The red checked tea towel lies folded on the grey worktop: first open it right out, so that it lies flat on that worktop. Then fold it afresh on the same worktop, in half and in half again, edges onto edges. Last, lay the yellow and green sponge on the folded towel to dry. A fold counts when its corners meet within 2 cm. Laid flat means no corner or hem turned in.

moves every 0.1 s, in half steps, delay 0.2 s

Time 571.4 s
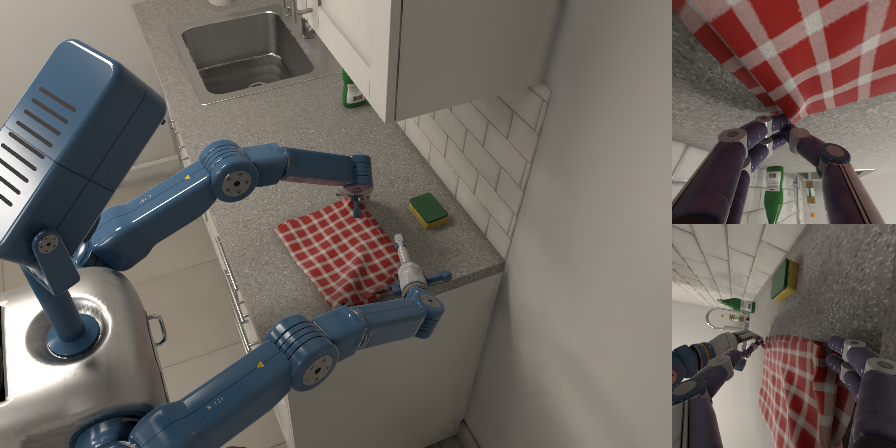C547 R534779493495535593532589468095t500443646i512556647m488555646e476721392 L505786555497582557400498498000t500504646i512497646m488497648e437703484

L478502492496500501500t500506501i500491502m500494501
L473494489490498498500t500534505i500466505m500473504
L463482486483494495500t500553502i500450503m500448501
L458478483478492495500t500550499i500450499m500446498
L454482481473492496500t500533495
L451492481473492496500t500518496i500482496
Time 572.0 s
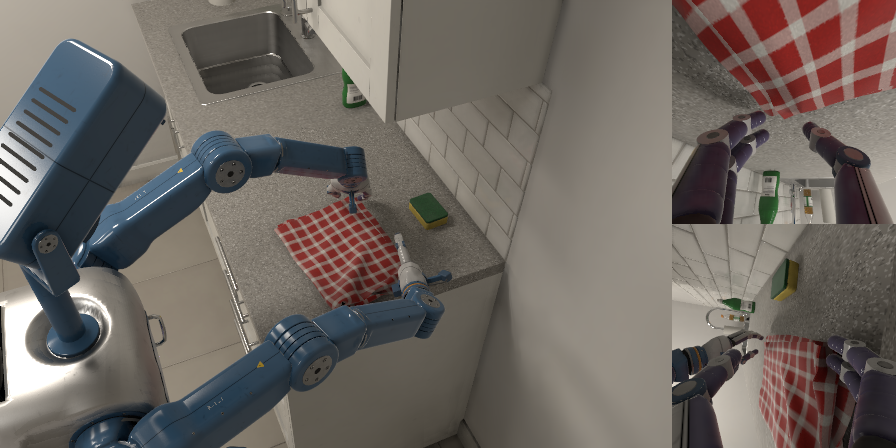C547 R534779493495535593531589468095t500443646i512556647m488556646e476721392 L501782552499587549400502495075t500548650i512455651m488456651e432696486

L452496482472490494500
L456498484473490496500t500504499
L457500486473488496500
L457504486473488496500t500499500
L455510485473488496500t500499500
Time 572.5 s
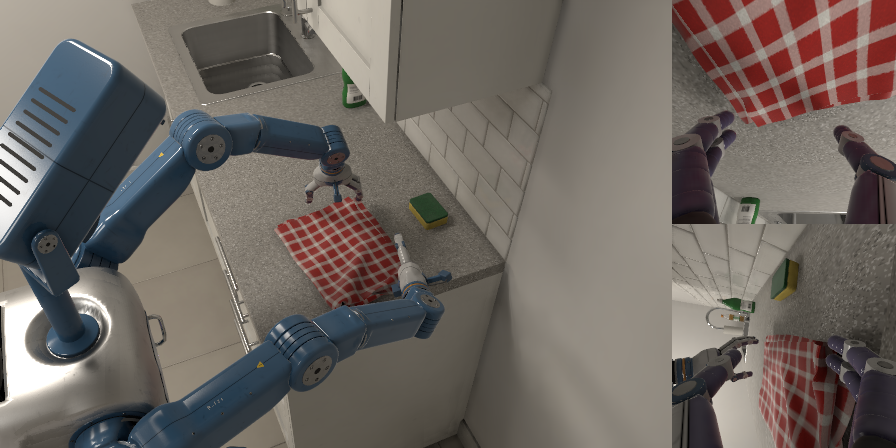C547 R534779493495535593532589468095t500443646i512556647m488555646e476721392 L491781547501596527401505487110t500565646i512438647m488438647e423689492

L456514487475488497500
Rm500513498 L461516490477490498500
L468514492483492498500
L481508495490496500500
hold
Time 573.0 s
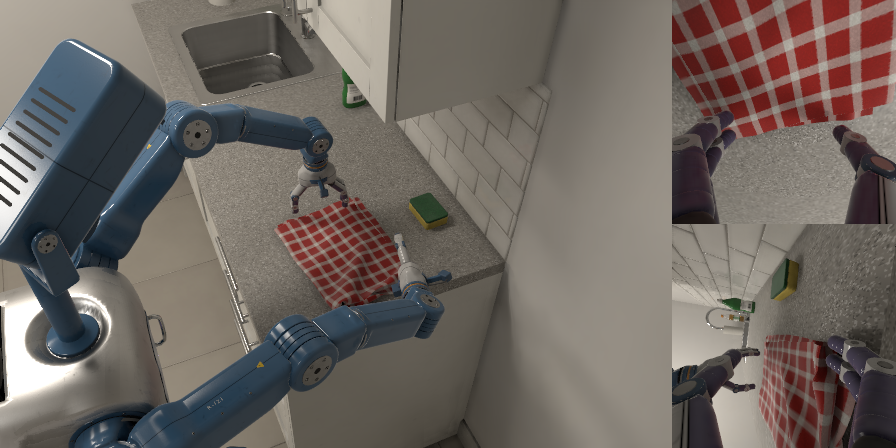C547 R534779493495535593532589468095t500443646i512556647m488556647e476721392 L482785544503600507403505477110t500564646i512437647m488437647e416688498

hold
hold
Rm500512498 L492502499
L492508499
L493512501
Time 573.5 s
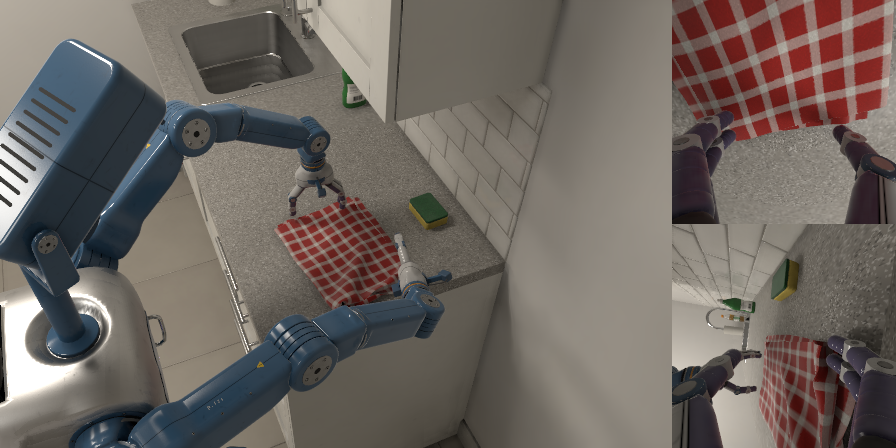C547 R534779493495535593531589468095t500443646i512556647m488556647e476721392 L481786543503600505403504477110t500564646i512437647m488437647e416689499

Rm500511498 L494514499
L494516499
L494516499
L493516501
L493514501
